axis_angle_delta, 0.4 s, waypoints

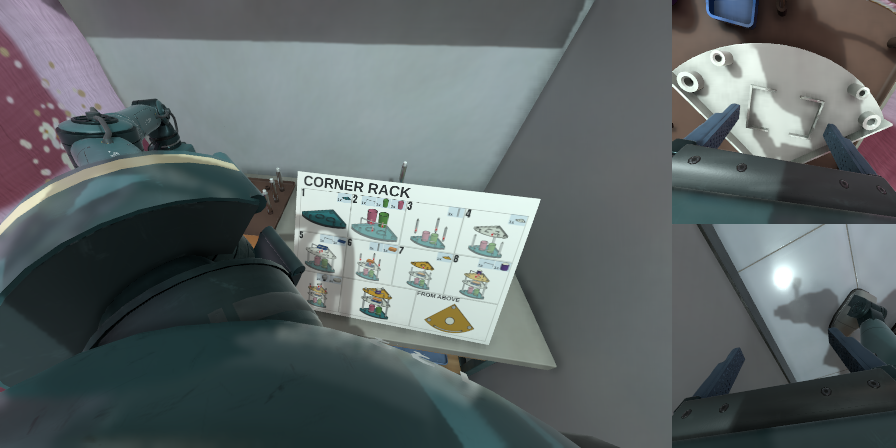R 32 -377 368, 1 -3 -100, -53 85 -3, 110. L 87 823 881, 1 0 -100, -68 73 0, 110. Base. Head 52 46. Camera 79 63 1307, 43 55 -72, 78 -62 0

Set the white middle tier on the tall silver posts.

right position: 0.0 0.0 0.0
left position: 0.2 0.0 -2.2
base: 0.0 0.0 0.0
